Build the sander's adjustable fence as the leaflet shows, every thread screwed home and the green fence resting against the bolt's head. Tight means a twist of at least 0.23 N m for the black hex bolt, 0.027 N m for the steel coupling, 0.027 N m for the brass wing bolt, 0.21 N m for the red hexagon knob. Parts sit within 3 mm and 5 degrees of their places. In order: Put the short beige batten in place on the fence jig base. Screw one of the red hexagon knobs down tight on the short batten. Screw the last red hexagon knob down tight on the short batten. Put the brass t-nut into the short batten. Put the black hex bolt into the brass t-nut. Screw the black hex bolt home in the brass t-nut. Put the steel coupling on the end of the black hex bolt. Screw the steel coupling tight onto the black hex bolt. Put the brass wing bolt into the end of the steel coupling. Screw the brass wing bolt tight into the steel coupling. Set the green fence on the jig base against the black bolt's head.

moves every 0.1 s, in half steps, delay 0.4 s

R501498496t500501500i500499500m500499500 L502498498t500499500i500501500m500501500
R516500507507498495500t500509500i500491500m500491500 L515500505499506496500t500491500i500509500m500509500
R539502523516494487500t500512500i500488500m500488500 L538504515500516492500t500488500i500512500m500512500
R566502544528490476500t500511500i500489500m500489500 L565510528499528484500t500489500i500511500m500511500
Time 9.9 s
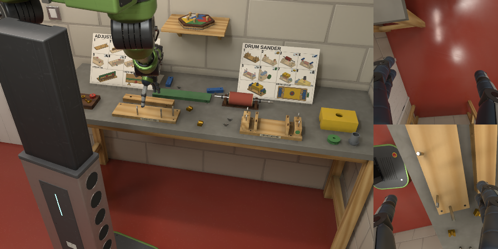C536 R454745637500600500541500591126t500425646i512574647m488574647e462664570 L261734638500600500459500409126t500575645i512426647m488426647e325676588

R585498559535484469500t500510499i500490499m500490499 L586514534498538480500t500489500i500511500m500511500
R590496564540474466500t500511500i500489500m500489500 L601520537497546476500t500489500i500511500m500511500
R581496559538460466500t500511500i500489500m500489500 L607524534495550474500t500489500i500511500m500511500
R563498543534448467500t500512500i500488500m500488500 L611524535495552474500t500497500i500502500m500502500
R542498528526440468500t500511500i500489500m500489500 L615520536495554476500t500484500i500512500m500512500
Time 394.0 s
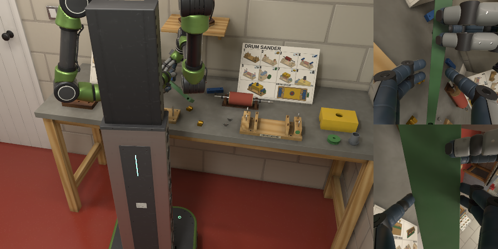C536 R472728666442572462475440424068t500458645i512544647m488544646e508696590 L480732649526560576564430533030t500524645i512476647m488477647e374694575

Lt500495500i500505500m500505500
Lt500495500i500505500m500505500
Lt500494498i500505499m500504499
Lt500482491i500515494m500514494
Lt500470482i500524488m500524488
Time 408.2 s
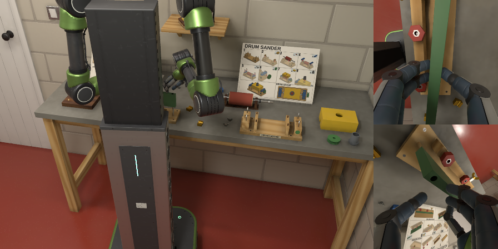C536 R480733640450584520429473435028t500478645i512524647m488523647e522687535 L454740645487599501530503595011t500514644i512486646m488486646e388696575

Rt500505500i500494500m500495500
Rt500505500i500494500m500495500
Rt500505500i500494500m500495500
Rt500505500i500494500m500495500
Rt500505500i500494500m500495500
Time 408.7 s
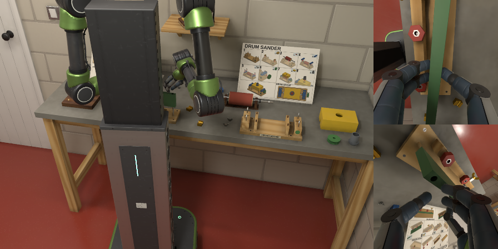C536 R480733640450584520429473435014t500485645i512516647m488516647e522687535 L454740645487599501530503595011t500514644i512486646m488486646e388696575

R503500496i500494500m500494500
R503502494t500505498i500495498m500495498
R501506492t500515492i500488494m500488494
R501506494t500522487i500482491m500483491
R501506494t500527482i500478487m500478488
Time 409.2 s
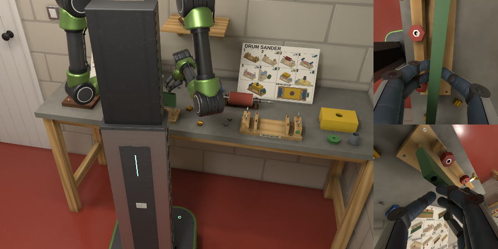C536 R480733640450584520429473435000t500493645i512508647m488509647e522687535 L454740645487599501530503595011t500514644i512486646m488486646e388696575

R503508496
hold
R502510498t500520486 L502502498
R502510498m500482490 L504506499
R503512496 L504508499
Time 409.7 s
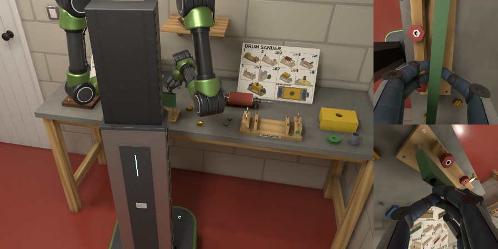C536 R480734640449584520429473435000t500500642i512502645m488502645e522687534 L454740644487599501530503595011t500514645i512486646m488486646e388696575

R502508498 L502508500
R500506498 L500508498
R500508498i500481490 L500510498
R500510498 L501512496
R500512500i500482490m500483490 L502512498
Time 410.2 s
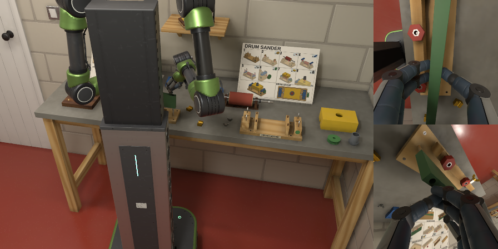C536 R480736639450584520429473435000t500502641i512501644m488500644e522687534 L454741645487599501530503595011t500514645i512486646m488486646e388696575

R500512500t500517489i500484491m500485492 L502512498
R500512502i500485491m500486492 L502510498
hold
Rt500517489i500485492
hold
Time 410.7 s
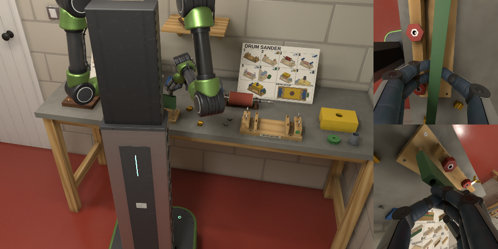C536 R480737639450584520429473435000t500502641i512500645m488500644e522687534 L454744645487599501530503595011t500514645i512486646m488486646e388696575

hold
hold
Rt500516489
hold
Rt500517489
Ri500484491m500485492 Lt500471484i500530482m500526487
hold
Ri500485491m500486492
hold
hold
Ri500484491m500485491
hold
Rt500518488
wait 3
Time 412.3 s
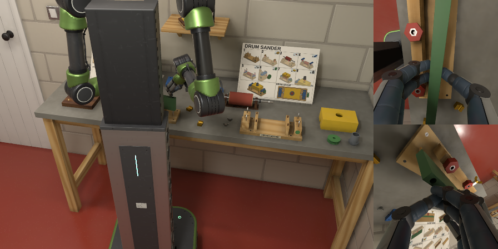C536 R480739640450584520429473435000t500502642i512500644m488501644e522687534 L454745645487599501530503595011t500514645i512486646m488486646e388696575

hold
R499502496 L500500498
R497504495 L500502498
R497508495 L500506498500500498500
R495510495 L500510498
R495512495 L499512496
R495514495 L499512496500500498500
R497514495 L499510496
R499514496 L498510498
R500516498 L498510500
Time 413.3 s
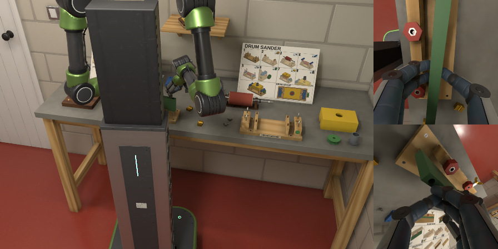C536 R480740639450584520429473435000t500502642i512500644m488501644e523687534 L454747645488599501530503595011t500514645i512486646m488486646e388696574

R500518498 L498510500
R500518500 L498510500
R500518500m500485491 L498510500
R500518500 L498512500
R500518498 L498512500
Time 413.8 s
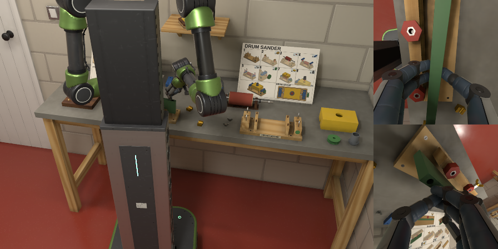C536 R479744639450584520429473435000t500502642i512500644m488501644e524687534 L454749644489599501530503595011t500514645i512486646m488486646e387696573

R500518498 L498512500
R500516498 L498510500
R500514498 L498508500
R500514500 L498506500
R500512500 L498506500
